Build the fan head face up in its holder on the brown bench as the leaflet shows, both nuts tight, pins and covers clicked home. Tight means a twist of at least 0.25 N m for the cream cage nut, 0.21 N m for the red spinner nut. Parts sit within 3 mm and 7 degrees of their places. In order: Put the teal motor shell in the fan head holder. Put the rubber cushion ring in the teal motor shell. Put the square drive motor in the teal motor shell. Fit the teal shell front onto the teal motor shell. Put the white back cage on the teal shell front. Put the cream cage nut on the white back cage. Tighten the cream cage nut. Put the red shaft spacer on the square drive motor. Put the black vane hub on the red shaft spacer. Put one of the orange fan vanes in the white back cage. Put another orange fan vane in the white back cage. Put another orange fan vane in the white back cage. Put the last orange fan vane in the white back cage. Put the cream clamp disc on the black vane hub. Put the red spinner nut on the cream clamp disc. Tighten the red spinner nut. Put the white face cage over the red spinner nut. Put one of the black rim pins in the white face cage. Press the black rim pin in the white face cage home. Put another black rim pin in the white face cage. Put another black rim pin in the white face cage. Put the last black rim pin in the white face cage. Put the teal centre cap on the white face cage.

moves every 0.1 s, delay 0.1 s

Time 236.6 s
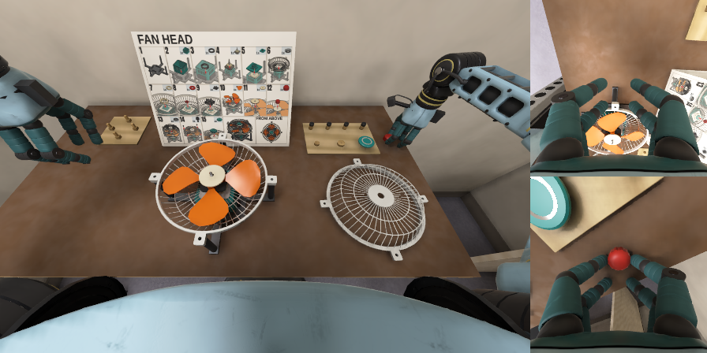C557 R609609355500600500551500586028t518479631i519523631m481518631r481483631e611549279 L412564307500600500497500600030t518523631i519477631m481477631r481523631e372542250 E500557

Rm500496500r500505500
R501499499m500496500r500505500
R501497499m500496500r500505500
R501492499m500496500r500505500
R500486499t501500500m500496500r500505500
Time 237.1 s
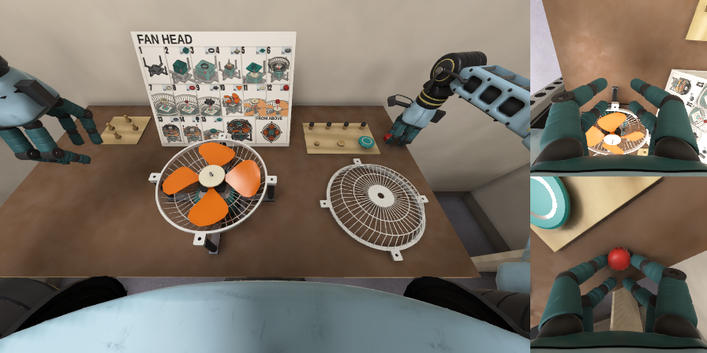C557 R609609355500600500551500586028t518479631i519523631m481513631r481490631e611549279 L412564307500600500497500600030t518523631i519477631m481477631r481523631e372542250 E500557

R499479499m500502500r500505500
R499475499t500503499i500496499m500498499r500503499
R500480499t500507498i500490497m500493497r500506496
Rt500508498i500489497m500490497r500507496
Rm500492497
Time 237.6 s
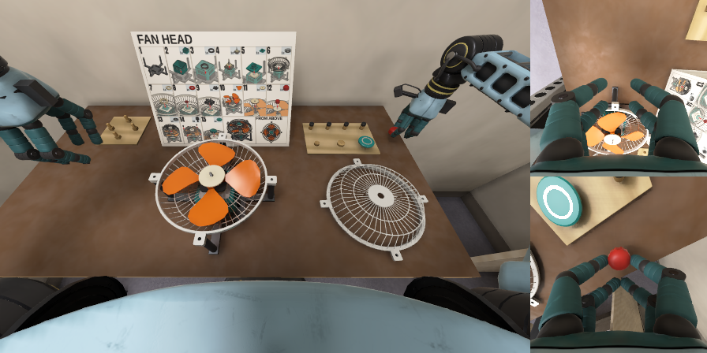C557 R609601355500600500551500586025t518480631i519522631m481509630r481496630e611547278 L412564307500600500497500600030t518523631i519477631m481477631r481523631e372542250 E500557

hold
hold
R488490495500497500500
R475480490500493500500
R460472485500489500500
R450471481500486500500e503488493
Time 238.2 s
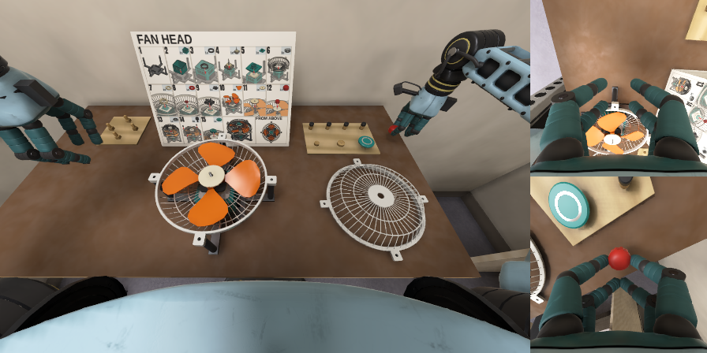C557 R605599354500600500549500587025t519481631i519522631m481508630r481496629e612545277 L412564307500600500497500600030t518523631i519477631m481477631r481523631e372542250 E500557

R443473479500483501500
R439476477499482501500
R438479476499480501500
R437481476499479501500
R437483476499478501500
